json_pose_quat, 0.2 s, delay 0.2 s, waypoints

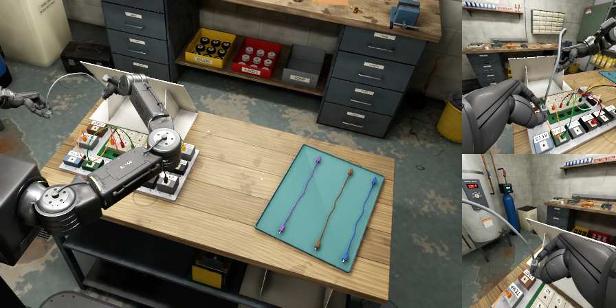R 611 -3 265, -23 63 -74, 94 34 0, 1, tips 13 30 104, 14 49 105, 6 38 53, -8 36 47, -19 35 43. L 458 125 265, -1 -67 -74, -100 0 1, 1, tips 12 -30 104, 13 -49 106, 6 -38 53, -8 -36 47, -18 -35 43. Base. Camera -340 -719 1214, 65 17 -74, 30 -95 5
{"right": {"position": [0.611, -0.003, 0.265], "rotation": [0.294, -0.534, -0.765, -0.206], "gripper": 0.001, "thumb": [0.013, 0.030, 0.104], "index": [0.014, 0.049, 0.105], "middle": [0.006, 0.038, 0.053], "ring": [-0.008, 0.036, 0.047], "little": [-0.019, 0.035, 0.043]}, "left": {"position": [0.458, 0.125, 0.265], "rotation": [0.257, 0.661, -0.658, 0.251], "gripper": 0.001, "thumb": [0.012, -0.030, 0.104], "index": [0.013, -0.049, 0.106], "middle": [0.006, -0.038, 0.053], "ring": [-0.008, -0.036, 0.047], "little": [-0.018, -0.035, 0.043]}, "base": [0.000, 0.000, 0.000]}

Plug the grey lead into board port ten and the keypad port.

{"right": {"position": [0.614, -0.004, 0.253], "rotation": [0.291, -0.539, -0.763, -0.205], "gripper": 0.000, "thumb": [0.014, 0.040, 0.100], "index": [0.015, 0.038, 0.101], "ring": [-0.008, 0.035, 0.049], "little": [-0.018, 0.034, 0.044]}, "left": {"position": [0.459, 0.123, 0.252], "rotation": [0.253, 0.662, -0.660, 0.250], "gripper": 0.000, "thumb": [0.013, -0.042, 0.100], "index": [0.015, -0.036, 0.101], "middle": [0.006, -0.038, 0.054], "ring": [-0.009, -0.036, 0.047], "little": [-0.017, -0.034, 0.044]}}
